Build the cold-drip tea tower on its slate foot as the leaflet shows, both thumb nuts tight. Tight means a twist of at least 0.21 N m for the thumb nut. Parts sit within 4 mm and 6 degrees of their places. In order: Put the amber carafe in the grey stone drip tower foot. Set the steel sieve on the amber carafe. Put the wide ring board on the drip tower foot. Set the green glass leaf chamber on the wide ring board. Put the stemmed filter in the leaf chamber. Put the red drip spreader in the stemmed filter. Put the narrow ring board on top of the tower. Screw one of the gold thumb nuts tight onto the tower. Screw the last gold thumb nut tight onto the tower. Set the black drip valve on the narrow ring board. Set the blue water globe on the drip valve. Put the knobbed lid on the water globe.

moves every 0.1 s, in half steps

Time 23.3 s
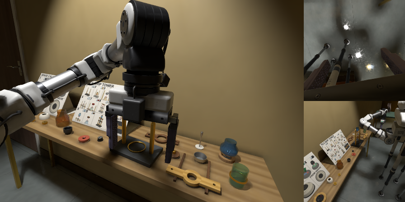C516 R498548312500600500596500472110e451510386

hold
R500496500
R500486500e500486500
R500470500e500470500
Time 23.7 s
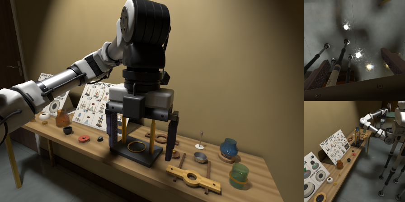C516 R498545312500600500596500472110e451509386

R500456500e500458500
R500448500e500452498
R500448500e500452498
R500454500e500454500
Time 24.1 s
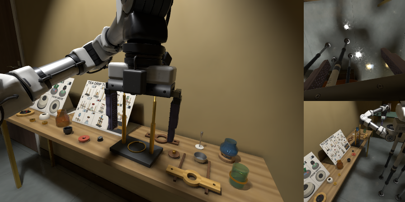C516 R498535312500600500596500472110e451499386

R500454500e500454500
R500456500e500454500
R500454500e500454500
R500456500e500454500
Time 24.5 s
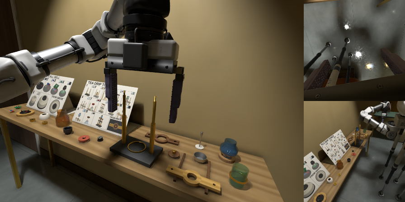C516 R498525312500600500596500472110e451490386

R500454500e500454500
R500456500e500456500
R500458500e500458500
R500466500e500462502
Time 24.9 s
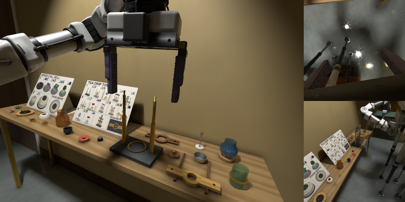C516 R498517312500600500596500472110e451481386

R500480500e500472502
hold
hold
hold
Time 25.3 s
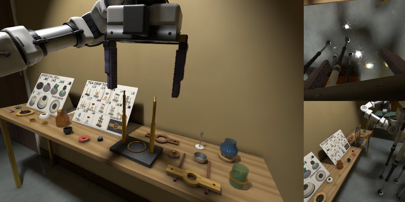C516 R498515312500600500596500472110e451477386

hold
hold
B503499500
B512496500
B526491500
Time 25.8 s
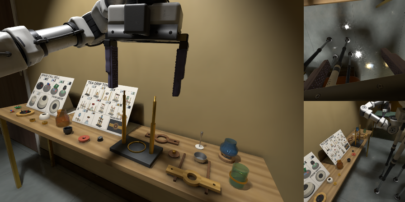C516 R499515313500600500596500472110e452477387

B540486500
B551482500
B557481500
B558480499
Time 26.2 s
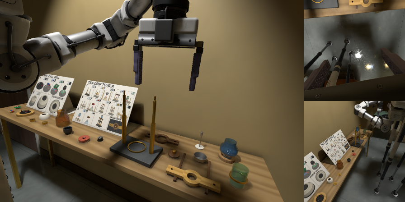C516 R511515330500600500596500472110e463477404

B555481499
B548483500
B538487500
B524492500
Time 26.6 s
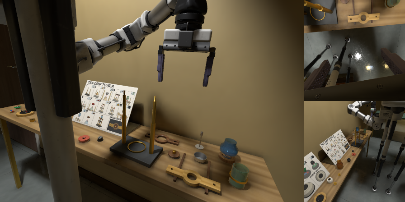C516 R524515348500600500596500472110e476477422

hold
hold
hold
hold
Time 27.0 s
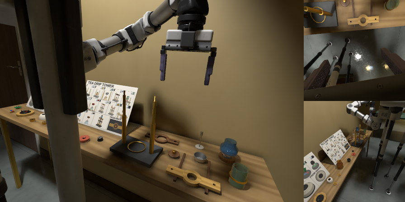C516 R525515349500600500596500472110e477477423

hold
hold
hold
R494500506
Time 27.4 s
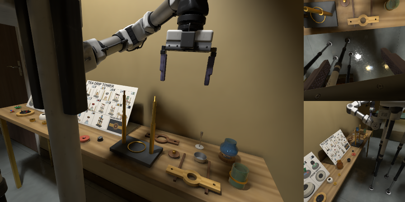C516 R525515349500600500596500472110e477477423

R490500512500498500500
R480500524500496500500
R471500535500494500500
R459500547500492500500
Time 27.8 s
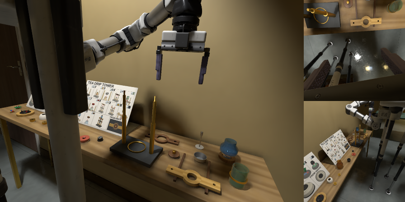C516 R521515354500600500597500474110e472478427

R449500557500490500500
R443500567500488500500e403504536
R439500573500488502500e383494530
R437498575500488502500e378498524
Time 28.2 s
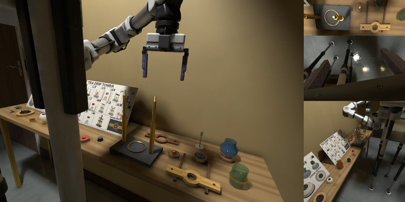C516 R510515367501600500598499482110e453479434

R437500575500488500500e372496514
R441500571500488500500
R445500563502488502500e392498496
R453502553500490502500e402492488
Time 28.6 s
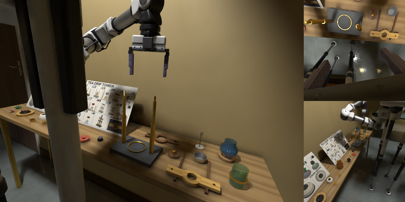C516 R497515381501600500599499490110e429480435

R459500547500492500500
R469500537500494500500e442506493
R477500530e452496489
R482500522502496502500e460484485
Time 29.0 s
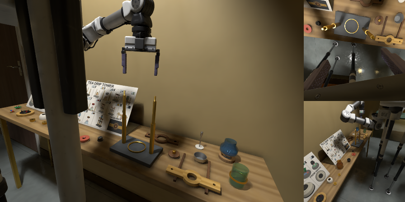C516 R490515389501600500600499494110e414480433

R488500514e470484485
R494500506
hold
hold
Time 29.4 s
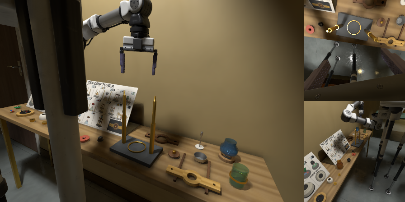C516 R489515391500600500600500496110e410478431

hold
R494502504500498500500
R488502510500498500497
R476504520500496500507
R467504529500494500504e452516489
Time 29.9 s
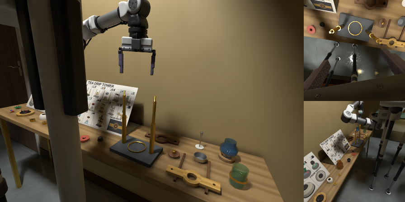C516 R486516393500600500600500497110e407480431

R453506537500492500500e423502471
R443508545500490500504e407498456
R433512553500488500500e395496440
R427514559500488500490e399508436
